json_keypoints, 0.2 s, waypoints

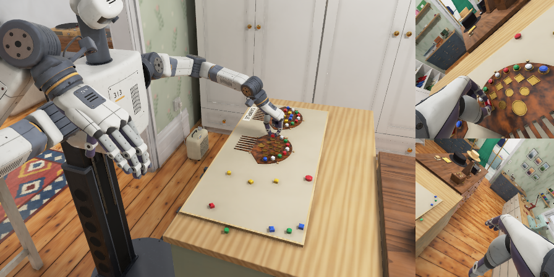R 400 -400 442, 0 0 -100, 100 0 0, 96, tips 15 -12 123, 21 106 124, 4 106 125, -13 107 122, -28 104 102. L 520 435 51, 0 0 -100, -100 0 0, 2, tips 15 -35 124, 16 -60 125, 7 -45 63, -10 -43 56, -22 -42 50. Base. Camera 738 -768 759, -34 78 -52, 92 38 -4
{"right": {"points": [399.9, -400.3, 562.2, 342.0, -400.1, 442.1, 458.0, -400.3, 442.2], "thumb": [15.0, -12.0, 123.1], "index": [21.1, 105.6, 124.2], "middle": [3.9, 106.3, 125.3], "ring": [-12.5, 106.7, 121.6], "little": [-28.1, 104.4, 102.2]}, "left": {"points": [520.2, 435.3, 171.0, 509.3, 435.5, 51.0, 531.4, 435.4, 51.0], "thumb": [15.2, -35.3, 123.8], "index": [16.0, -60.1, 125.0], "middle": [6.7, -44.6, 62.8], "ring": [-10.1, -43.1, 55.7], "little": [-21.9, -42.2, 50.5]}, "base": [0.0, 0.0, 0.000]}

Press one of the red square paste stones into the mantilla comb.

{"right": {"points": [399.9, -399.8, 562.1, 341.9, -399.7, 442.1, 457.9, -399.8, 442.1]}, "left": {"points": [520.4, 440.2, 160.9, 510.6, 440.6, 40.9, 531.4, 440.6, 41.0], "thumb": [16.0, -47.0, 119.8], "index": [17.6, -48.3, 121.1], "middle": [6.6, -44.1, 63.4], "ring": [-10.2, -43.3, 55.6], "little": [-21.6, -42.2, 50.4]}, "base": [0.0, 0.4, 0.000]}
